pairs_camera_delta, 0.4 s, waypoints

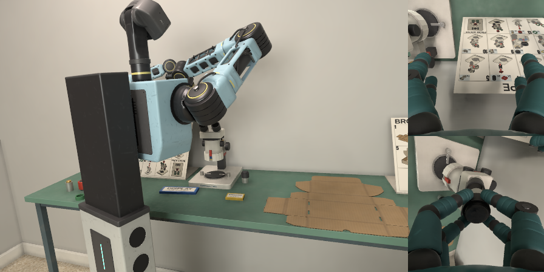R -25 -93 1235, 26 66 70, -2 -73 69, 8, tips 20 -11 129, 19 14 130, -19 14 130, -19 -12 130. L -142 -110 1392, 7 98 20, -94 0 35, 112, tips 18 66 131, 19 -66 131, -19 -66 132, -19 66 131. Base. Camera 1262, -7 -98 -20

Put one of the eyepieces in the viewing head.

R: position x=+2 y=+3 z=+2 rotation rx=+0.3 ry=-0.2 rz=+0.1 grip=-8 thumb thumb_x=-1 thumb_y=+12 thumb_z=-6 index index_x=+0 index_y=-21 index_z=-10 middle middle_x=+0 middle_y=-21 middle_z=-10 ring ring_x=+0 ring_y=+22 ring_z=-11 | L: position x=+1 y=+0 z=-1 thumb thumb_x=+0 thumb_y=+0 thumb_z=+0 index index_x=+0 index_y=+0 index_z=+0 middle middle_x=+0 middle_y=+0 middle_z=+0 ring ring_x=+0 ring_y=+1 ring_z=+0 | base forward=+0 left=+0 turn_left=+0.0
